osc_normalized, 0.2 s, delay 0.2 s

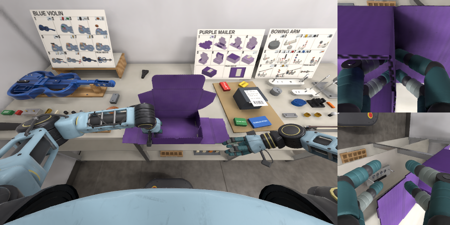R 286 -280 15, 0 75 -66, 0 66 75, 34, tips 19 -25 131, 19 24 131, -19 25 131, -19 -25 131. L 385 77 20, 27 0 -96, 0 100 0, 0, tips 18 6 127, 19 -6 127, -19 -5 128, -19 8 129. Base. Head 0 55. Camera 124 -1 541, 57 0 -82, 0 -100 0

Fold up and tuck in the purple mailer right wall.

[0.052, 0.002, 0.028, 0.003, -0.005, 0.001, 0.39, 0.000, 0.000, 0.000, 0.000, 0.000, 0.000, 0.000, 0.000, 0.000, 0.000, 0.000, 0.000, 0.000, 0.000, 0.000, 0.000, 0.000, 0.000, 1.00, 0.000, 0.000, 0.000, 0.000, 0.000, 0.000, 0.000, 0.000, 0.000, 0.000, 0.000, 0.000, 0.000, 0.000, 0.000, 0.000, 0.000]
